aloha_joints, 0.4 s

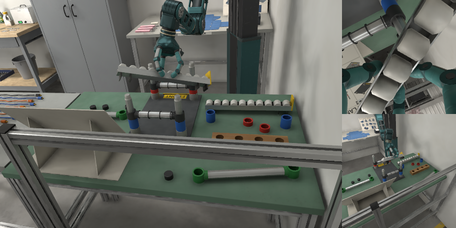R joints -58 36 89 -15 -108 -45, 392 509 259, 20 71 -68, -32 70 64, 38, tips 0 -35 153, 20 12 150, -19 11 151. Torso joints 811. Base. Camera 482 1404 664, -8 -84 -54, -98 17 -11
[-1.017, 0.629, 1.549, -0.270, -1.890, -0.784, 0.25, 0.000, -0.035, 0.153, 0.020, 0.012, 0.150, -0.019, 0.011, 0.151, 0.811, 0.000, 0.000, 0.000]

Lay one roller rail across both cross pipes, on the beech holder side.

[-0.999, 0.707, 1.398, -0.562, -1.841, -1.435, 0.15, 0.000, -0.012, 0.144, 0.019, 0.000, 0.147, -0.012, -0.004, 0.145, 0.811, 0.000, 0.000, 0.000]
